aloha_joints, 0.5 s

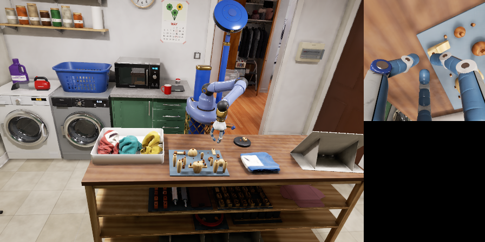R joints -38 64 -73 93 64 74 12, 561 -43 99, 0 1 -100, 51 -86 -1, 21, tips 0 -18 147, 16 9 147, -16 10 147. Torso joints 593. Base. Camera 1792 -532 860, -88 17 -44, 15 99 7
[-0.670, 1.126, -1.274, 1.627, 1.125, 1.286, 0.207, 0.15, 0.000, -0.018, 0.147, 0.016, 0.009, 0.147, -0.016, 0.010, 0.147, 0.593, 0.000, 0.000, 0.000]

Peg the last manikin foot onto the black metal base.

[-0.594, 1.174, -1.239, 1.584, 1.157, 1.260, 0.239, 0.15, 0.000, -0.018, 0.147, 0.016, 0.010, 0.147, -0.016, 0.010, 0.147, 0.593, 0.000, 0.000, 0.000]
